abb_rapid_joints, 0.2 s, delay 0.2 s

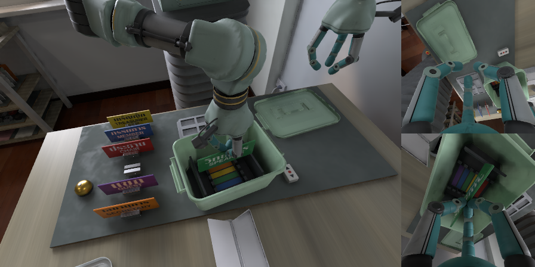R joints 92 13 -99 66 -116 99 15, 602 -72 166, 0 0 -100, -99 -11 0, 1, tips 0 -12 146, 6 4 144, -6 4 144. L joints 86 42 -72 103 -139 134 18, 495 222 261, 0 0 -100, 99 12 0, 23, tips 0 20 146, 17 -10 146, -17 -10 146. Torso joints 360. Base. Camera 863 -173 554, -64 10 -76, 24 97 -7
T_ROB_R: MoveAbsJ [91.6,13.1,-99.4,65.6,-115.6,99.0,15.2], vmax, fine, tool0;
T_ROB_R: g_MoveTo 1.3;
T_ROB_R: Set_thumb [0.0,-11.7,145.8];
T_ROB_R: Set_index [5.9,4.0,144.4];
T_ROB_R: Set_middle [-6.0,3.9,144.4];
T_ROB_L: MoveAbsJ [86.3,42.0,-72.0,103.0,-139.2,133.7,17.9], vmax, fine, tool0;
T_ROB_L: g_MoveTo 23.5;
T_ROB_L: Set_thumb [0.0,19.6,146.4];
T_ROB_L: Set_index [17.3,-9.5,146.3];
T_ROB_L: Set_middle [-17.2,-9.8,146.4];
Set_torso [360.1];
Set_base [0.0,0.0,0.0];

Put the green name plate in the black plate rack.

T_ROB_R: MoveAbsJ [90.6,13.0,-99.5,65.4,-116.0,97.9,15.8], vmax, fine, tool0;
T_ROB_R: g_MoveTo 0.0;
T_ROB_R: Set_thumb [0.0,-6.7,142.8];
T_ROB_R: Set_index [1.9,1.0,141.4];
T_ROB_R: Set_middle [-2.0,1.0,141.4];
T_ROB_L: Set_thumb [0.0,19.5,145.6];
T_ROB_L: Set_index [17.2,-9.6,146.3];
T_ROB_L: Set_middle [-17.2,-10.0,146.4];
Set_base [-0.1,0.0,0.0];
